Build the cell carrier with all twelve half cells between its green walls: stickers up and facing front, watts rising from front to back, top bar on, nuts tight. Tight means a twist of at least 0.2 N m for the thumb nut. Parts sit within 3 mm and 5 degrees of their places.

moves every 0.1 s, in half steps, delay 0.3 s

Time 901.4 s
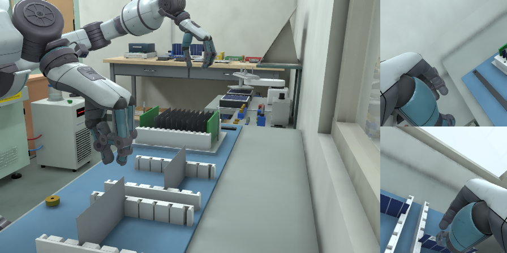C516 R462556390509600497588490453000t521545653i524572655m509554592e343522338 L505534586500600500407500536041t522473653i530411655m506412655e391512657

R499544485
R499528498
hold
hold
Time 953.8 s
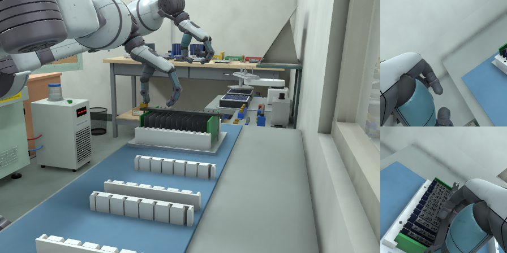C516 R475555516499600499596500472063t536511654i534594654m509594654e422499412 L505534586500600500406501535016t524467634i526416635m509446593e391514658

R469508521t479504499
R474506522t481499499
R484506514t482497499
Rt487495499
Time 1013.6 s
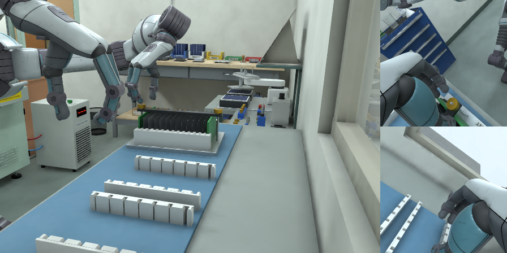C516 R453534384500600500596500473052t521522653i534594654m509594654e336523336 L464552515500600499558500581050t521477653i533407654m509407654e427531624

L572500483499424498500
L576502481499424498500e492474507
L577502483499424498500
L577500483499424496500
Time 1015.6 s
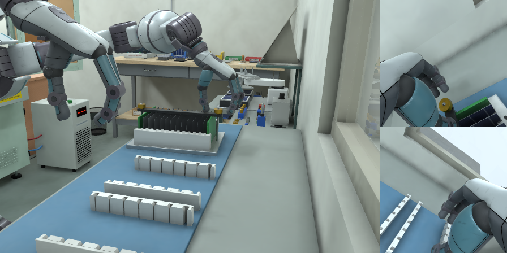C516 R453534384500600500596500473052t521522653i534594654m509594654e336523336 L519558503500600499402500522052t521478653i533406654m509406654e433511608

hold
L500502500500500500500t500498500i500501500m500501500
L500494500501506502500t500495500i500505500m500505500e496488501
L500492500500534500500t500492500i500508500m500508500e492492513
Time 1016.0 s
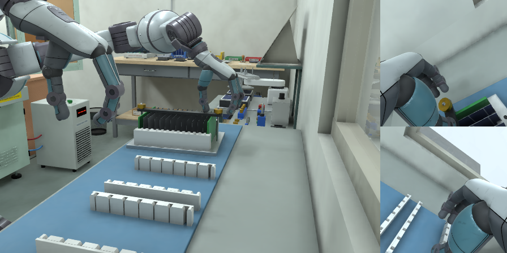C516 R453534384500600500596500473052t521522653i534594654m509594654e336523336 L519558503500600500402500522052t521478653i533406654m509406654e433512608

L500492500500564500500t500495500i500509500m500510500e492514524
L499498504498582501500t501493499i500502500m500502500e495538527
L501500504498586501500t501500500i501500500m501500500
L503500503496584501500t500498500i500502500m500502500
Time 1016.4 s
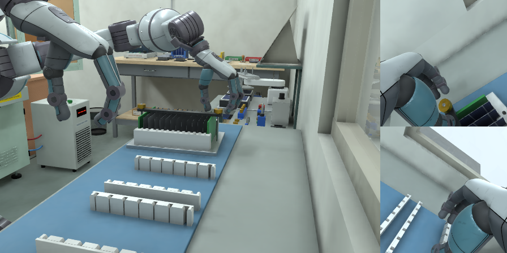C516 R453534384500600500596500473052t521522653i534594654m509594654e336523336 L519557502499600500405499530042t521473653i533411654m509410654e433510608

L502506499496566501500t500497500
L502512499498536501500t501486497i499507499m499508498
L500512500t500499500i500501500m500501500
Lt500497500i500502500m500502500
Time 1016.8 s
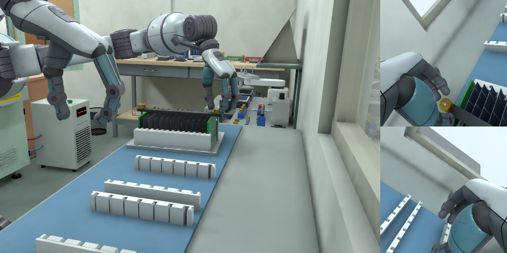C516 R453534384500600500596500473052t521522653i534594654m509594654e336523336 L519557503499600501441499580033t522469653i534416654m509415654e433518611

Lt499505501i501498500m501497501
Lt499503501
Li500498501
Lt500499500i500500501m500501500
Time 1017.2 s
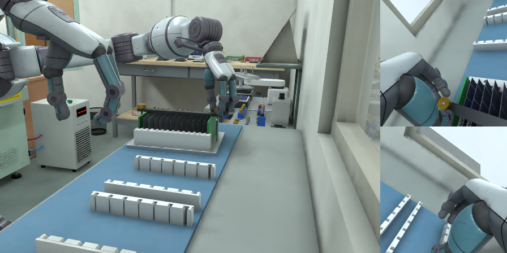C516 R453534384500600500596500473052t521522653i534594654m509594654e336523336 L519558503499600500448499586024t522464653i533419654m509419654e434522610

Lt500494500i500504500m500505500
Li500506500
Lt500495500i500506500m500505500
Lt500501500i500505500m500505500
Lt500495499i499503499m499502499
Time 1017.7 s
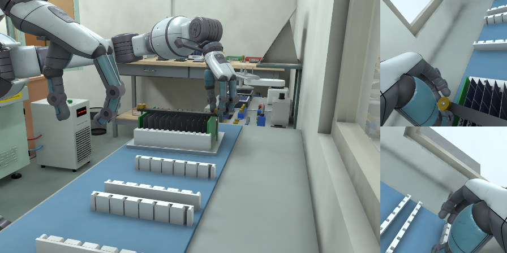C516 R453534384500600500596500473052t521522653i534594654m509594654e336523336 L519559503499600500448499586026t521465653i534418655m509419654e435523610

Lt501484495i499506497m499506497
Lt503474491i498510496m499509495
Lt503473490i498512496m499511495
Lt503475491
Li498513496
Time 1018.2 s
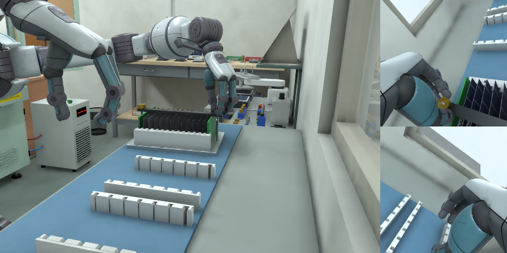C516 R453534384500600500596500473052t521522653i534594654m509594654e336523336 L519559503499600500448499586017t521461653i534423654m509423654e435523610

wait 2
L502500499500524500500
L502500499500548500500
L502500499498562501500
L502500499501564502500
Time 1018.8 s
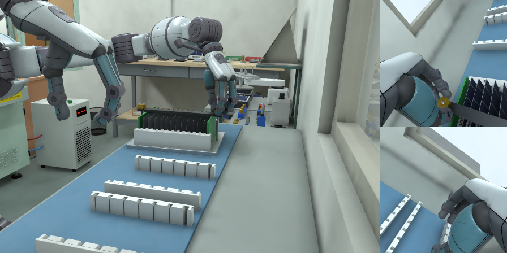C516 R453534384500600500596500473052t521522653i534594654m509594654e336523336 L519559503499600500449499586016t521460653i534423654m508423654e434523610

L500498500501560502500t498476491
L499498498501552502500
L499498498500534500500t493477492i497515495m501507497
L497498497
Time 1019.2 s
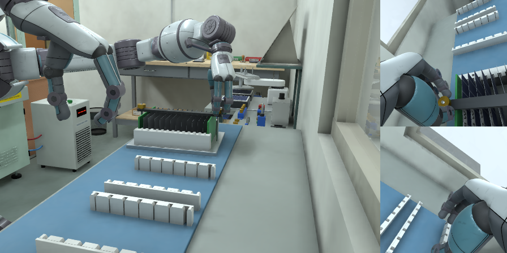C516 R453534384500600500596500473052t521522653i534594654m509594654e336523336 L520559503500600500487500599014t527459652i534422655m507426653e438528603

hold
hold
Lt495477492m501505498
L495498498501516502500e506490481
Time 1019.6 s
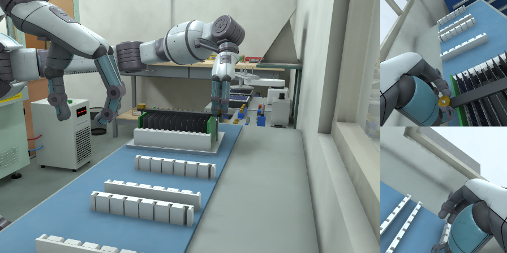C516 R453534384500600500596500473052t521522653i534594654m509594654e336523336 L520559503500600500506500600014t525459653i534421655m508427652e441530596

L496498499501542502500
L495498498500550500500t494477491i497517494
L494498496500534500500
Li498519494m501502499
Lt501478492
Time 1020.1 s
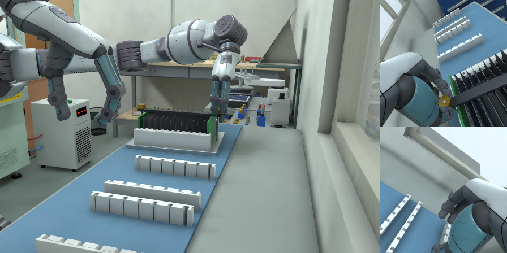C516 R453534384500600500596500473052t521522653i534594654m509594654e336523336 L520559503500600500517500599014t525458653i534420655m508428653e442529592

hold
Lt501483495i497514496m500501500
Lt500494499i499505499m500501500
Lt499500500i500499500m500499500
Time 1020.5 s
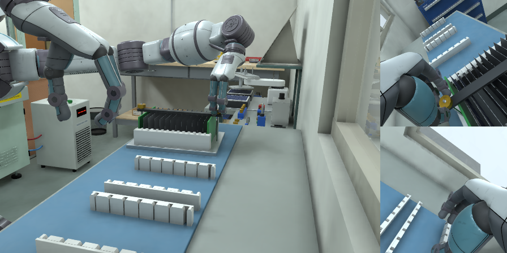C516 R453534384500600500596500473052t521522653i534594654m509594654e336523336 L521559503500600500530500595012t518458652i534420655m508430652e443529587

Lt500500499
Lt500500499i500499500m500498500
L492498501t500500499
Lt500502500i500497500m501495500
Lt501507500i500494499m501488501
Lt502508501i499495499m502485502
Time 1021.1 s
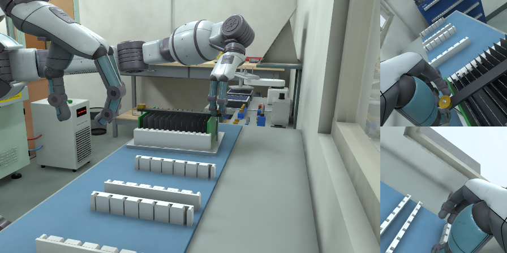C516 R453534384500600500596500473052t521522653i534594654m509594654e336523336 L521559503500600500531500595016t518460652i535418655m508429652e443529587

Lt502505501i499499500m502486503
Lt502502501i500502500m500496502
Li500503500m500501501
hold
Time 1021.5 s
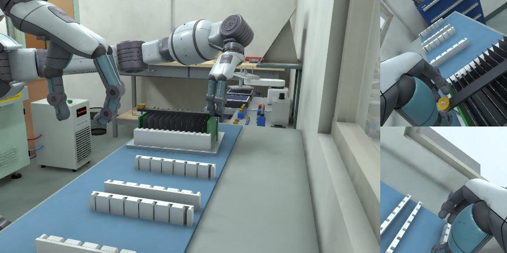C516 R453534384500600500596500473052t521522653i534594654m509594654e336523336 L519559503500600500531500595032t520467653i534413654m509416653e443529587

Lm500502500
hold
hold
L496484501t500504500i500497500m500497500
L489468506502496499500t500507500i500493500m500493500
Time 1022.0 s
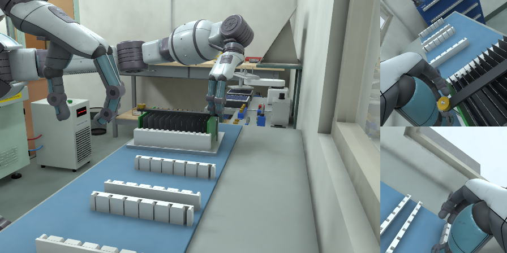C516 R453534384500600500596500473052t521522653i534594654m509594654e336523336 L520559503500600500531500595032t521468653i534416654m509416655e443529587

L465462515502482499500t500510500i500490500m500490500
L437470525500466500500t501511500i500489500m500489500e466492608
L411474536500450500500e444492647
L395474544498442501500e431484654
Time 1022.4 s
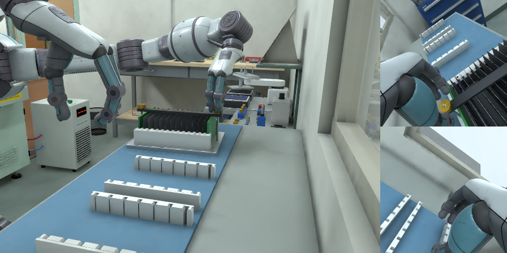C516 R453534384500600500596500473052t521522653i534594654m509594654e336523336 L518555503500600501529499596042t521473653i534411655m509411655e443528588

L384478543498438501500e421484649
L384476543496438501500e419478631
L385478541498440501500e416476617
L388476542498440501500e417472602
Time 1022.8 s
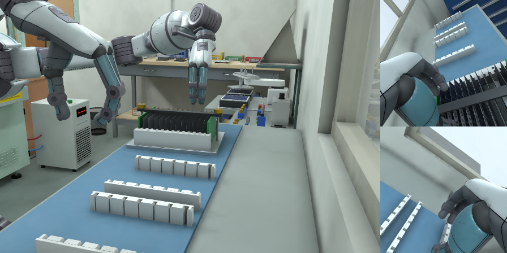C516 R453534384500600501596500473052t521522653i534594654m509594654e336523336 L501550510500600502495498600060t522482653i534402654m509402655e434525612

L388476542498440501500e420470586
L388474542498440501500e422468574
L388478542499440503500e428470561
L388478542501440502500e437474550
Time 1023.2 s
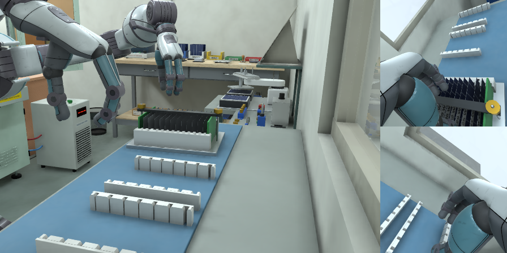C516 R453534384500600501596500473052t521522653i534594654m509594654e336523336 L478545518500600501454499589060t522482653i534402654m509402655e417520636

L393478540501442502500e444470539
L400478535501446502500
L421482528501458502500
L446488521503472501500
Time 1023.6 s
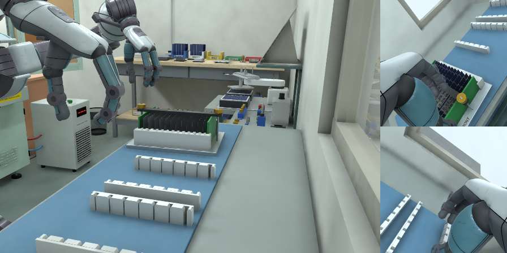C516 R453534384500600501596500473052t521522653i534594654m509594654e336523336 L458541526500600500425500567060t522482653i534402654m509402655e402514649

L476494511503486501500
hold
L500500500
L500500500501500502500
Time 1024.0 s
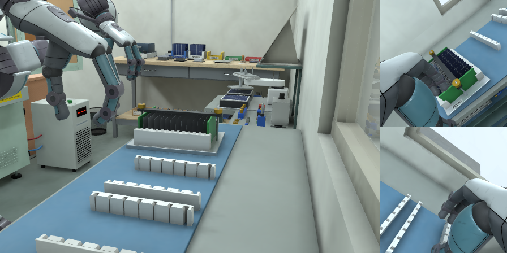C516 R453534384500600501596500473052t521522653i534594654m509594654e336523336 L441538532501600499408501540060t522482653i534402654m509402655e395510654

hold
hold
hold
hold
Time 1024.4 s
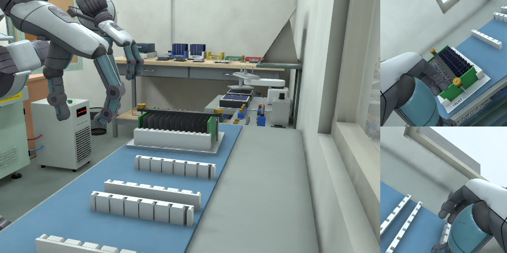C516 R453534384500600500596500473052t521522653i534594654m509594654e336523336 L441537533500600500408500539060t522482653i534402654m509402655e395510654

hold
hold
hold
hold
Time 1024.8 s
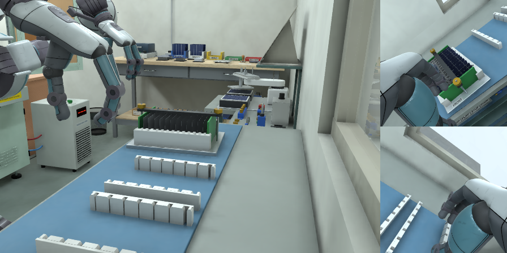C516 R453534384500600500596500473052t521522653i534594654m509594654e336523336 L441537533499600500408500539060t522482653i534402654m509402655e395510654

hold
hold
hold
hold
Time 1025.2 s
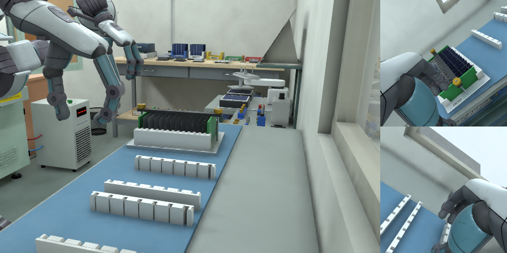C516 R453534384500600500596500473052t521522653i534594654m509594654e336523336 L441537533499600500408500539060t522482653i534402654m509402655e395510654

done
